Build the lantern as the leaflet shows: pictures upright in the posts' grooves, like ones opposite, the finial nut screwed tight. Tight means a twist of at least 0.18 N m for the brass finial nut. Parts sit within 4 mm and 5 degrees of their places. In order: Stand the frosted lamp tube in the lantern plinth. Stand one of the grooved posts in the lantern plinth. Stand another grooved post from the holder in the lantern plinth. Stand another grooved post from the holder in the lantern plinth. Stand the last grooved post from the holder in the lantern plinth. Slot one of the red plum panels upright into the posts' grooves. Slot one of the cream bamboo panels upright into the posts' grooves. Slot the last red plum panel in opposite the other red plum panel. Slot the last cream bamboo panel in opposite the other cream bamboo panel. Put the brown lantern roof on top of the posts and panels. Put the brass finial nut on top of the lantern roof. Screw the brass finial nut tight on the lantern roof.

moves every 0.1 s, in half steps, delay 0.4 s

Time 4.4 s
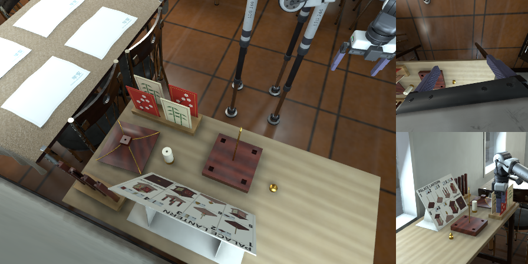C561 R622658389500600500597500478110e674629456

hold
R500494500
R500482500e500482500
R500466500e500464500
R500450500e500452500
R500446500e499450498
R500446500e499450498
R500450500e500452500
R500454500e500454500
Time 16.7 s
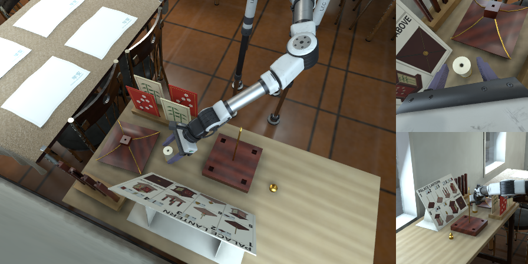C561 R466722348431569479471500596066e580648401

R500500500500500500460
R500500500500500500460
R500500500500500500460
hold
R500500500500500500460
R500500500500500500460
R500500500500500500490
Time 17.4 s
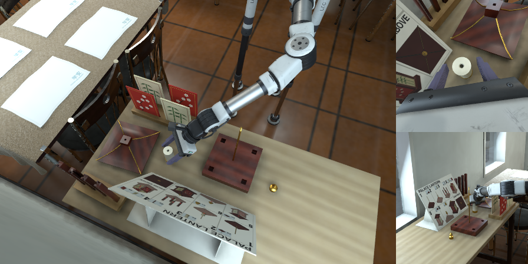C561 R466722348431569479471500596057e580648401

R500500500500500500490
R502486499500500500490
R502462499
R509432499
R520408498
R537394496500498500500
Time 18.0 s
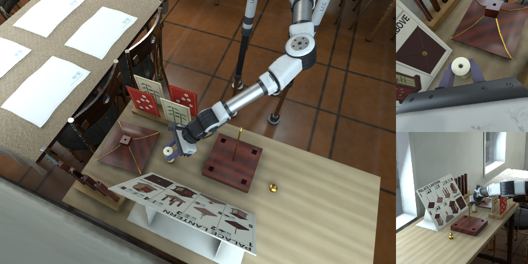C561 R466721348431569479471500596035e580648401

R547392496
R553394499500498500500
R557396497
R560398494
R561400493502498499500
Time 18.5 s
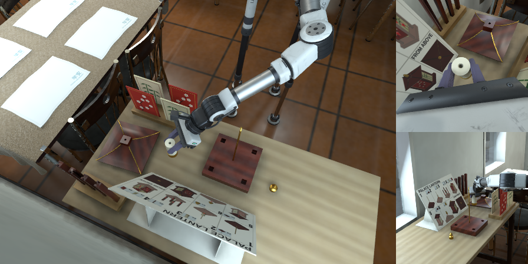C561 R472699347431569478469500595035e590631399

R563402495
R562402498
R564404496500498500500
R565402495e556452527
R571406493
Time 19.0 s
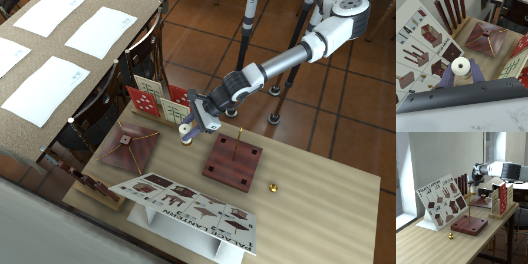C561 R489671346432570477468500595035e606616402

R577414492
R585430489500498500500
R590448488
R585472491
R570494495501498502500
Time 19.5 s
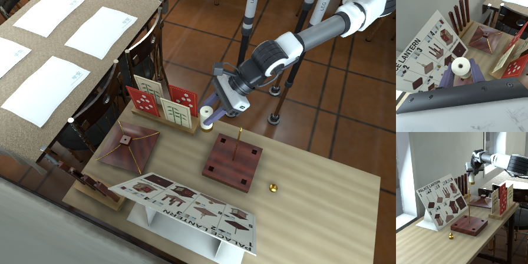C561 R508647345433570476467500594035e621606409

R550514494
R531528495
R517530496
R506522498
hold
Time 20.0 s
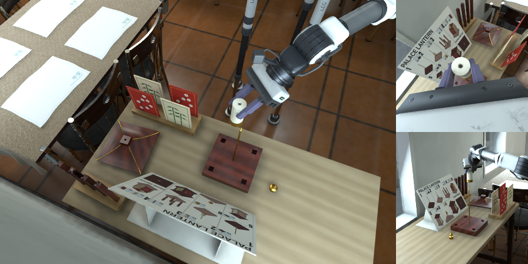C561 R526644343433569475465500594035e635606415

R500504500
hold
hold
hold
hold
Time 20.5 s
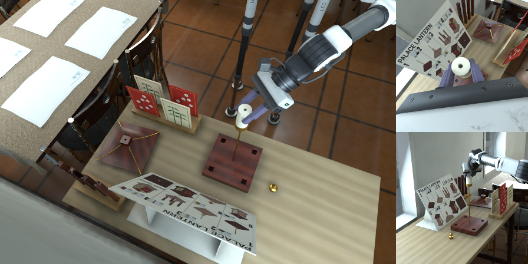C561 R527648343433569475465500594035e637608415

R501500502
R503504500
R504508499
R502510499
R500510500
R497510500
R499510498
R500510500
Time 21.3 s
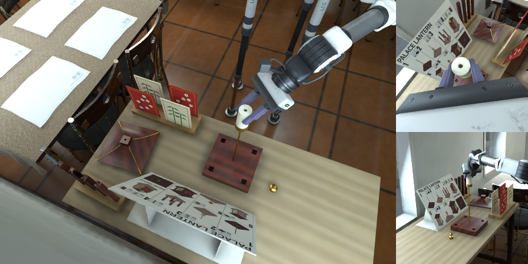C561 R527649343433569475465500594035e637609414

R500506500
hold
hold
hold
R502524499
